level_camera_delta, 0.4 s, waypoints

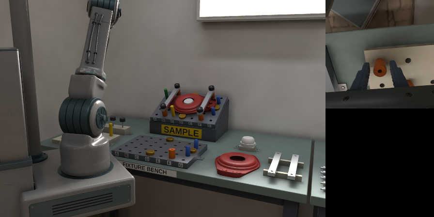R -287 411 1295, 0 100 0, -90 0 43, 38. Base. Camera 455, 0 22 98, 100 0 0

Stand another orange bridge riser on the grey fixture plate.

R500506501500500500500 B500500500
